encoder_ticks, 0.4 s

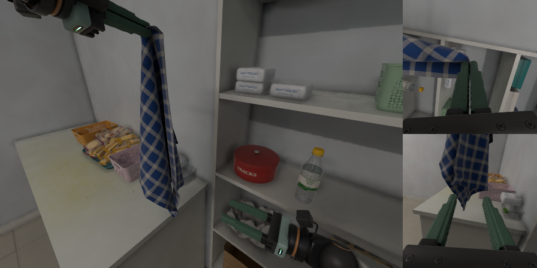R joints 19 66 -41 125 1 8 -121, 441 -110 975, 57 82 3, 82 -57 1, 44. L joints 140 39 -95 87 -82 43 132, 539 75 1394, 81 -56 -18, 27 9 96, 2. Torso joints 281. Head -5 24. Camera 132 -8 1336, 91 -8 -41, -9 -100 0
2263,2801,1587,3472,2056,2141,670,44,3644,2491,969,3040,1114,2536,3555,2,281,1991,2321

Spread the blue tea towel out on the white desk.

2262,2801,1587,3472,2056,2141,670,44,3644,2491,969,3040,1113,2536,3556,5,281,1990,2323
